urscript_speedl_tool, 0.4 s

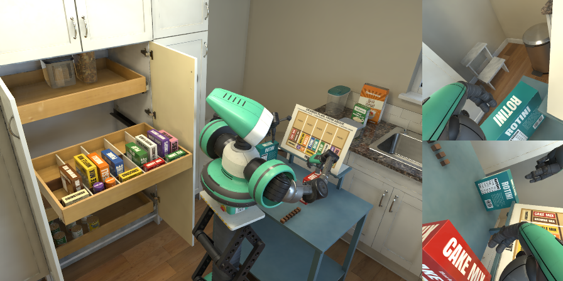R 661 1138 1658, 36 87 34, -67 -1 74, 65, tips 15 7 125, 24 87 126, 6 87 125, -10 40 66, -21 39 60. L 428 1095 1936, 13 99 3, 23 0 -97, 66, tips 15 -7 125, 23 -87 126, 6 -88 126, -10 -41 66, -21 -39 59. Base. Camera 2153, 2 50 86, 100 -4 0

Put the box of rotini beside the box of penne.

speedl(in_tool([0.000, 0.000, 0.000, 0.00, 0.00, 0.00]), a=5) # right
rq_move(81) # right
set_thumb([0.000, 0.000, 0.000]) # right
set_index([0.000, 0.000, 0.000]) # right
set_middle([0.000, 0.000, 0.000]) # right
set_ring([0.000, 0.000, 0.000]) # right
set_little([0.000, 0.000, 0.000]) # right
speedl(in_tool([0.016, -0.127, 0.054, 0.09, 0.00, -0.64]), a=5) # left
rq_move(81) # left
set_thumb([0.000, 0.000, 0.000]) # left
set_index([0.000, 0.000, 0.000]) # left
set_middle([0.000, 0.000, 0.000]) # left
set_ring([0.000, 0.000, 0.000]) # left
set_little([0.000, 0.000, 0.000]) # left
set_base([0.000, 0.000, 0.000])
